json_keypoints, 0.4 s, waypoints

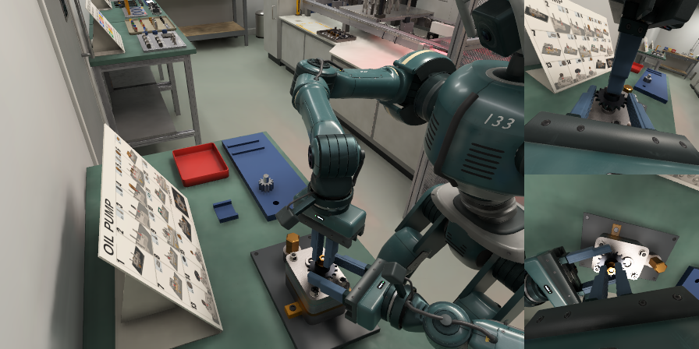R 469 75 145, 0 1 -100, 43 -90 -1, 14. L 467 80 117, 45 -88 -13, -89 -45 -1, 54. Base. Camera 725 446 631, -29 -76 -57, -93 37 -2
{"right": {"points": [469.1, 73.6, 264.8, 462.1, 90.2, 145.0, 476.6, 59.9, 144.7]}, "left": {"points": [412.8, 186.1, 133.1, 433.7, 63.4, 116.8, 499.7, 96.9, 117.2]}, "base": [0.0, 0.0, 0.000]}

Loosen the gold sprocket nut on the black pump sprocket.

{"right": {"points": [468.9, 72.7, 264.8, 456.0, 93.6, 145.0, 482.1, 54.1, 144.6]}, "left": {"points": [412.6, 186.1, 133.1, 437.7, 65.4, 116.9, 495.7, 95.0, 117.2]}, "base": [-0.2, -0.1, 0.000]}
